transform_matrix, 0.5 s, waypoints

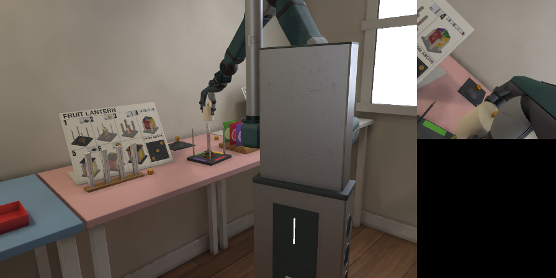R 209 545 220, 3 10 -100, 29 95 10, 44, tips 16 14 124, 21 72 125, 4 72 125. Base. Camera -952 -276 437, 79 56 -24, 57 -82 -4
matrix: -0.957 0.289 0.026 0.209 0.290 0.952 0.095 0.545 0.003 0.099 -0.995 0.220; gripper: 0.044; thumb: 0.016 0.014 0.124; index: 0.021 0.072 0.125; middle: 0.004 0.072 0.125
base: 0.000 0.000 0.000

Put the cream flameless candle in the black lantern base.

matrix: -0.957 0.289 0.026 0.208 0.290 0.952 0.095 0.546 0.003 0.098 -0.995 0.221; gripper: 0.029; thumb: 0.017 0.026 0.123; index: 0.021 0.065 0.124; middle: 0.004 0.068 0.124
base: -0.083 0.004 -0.106
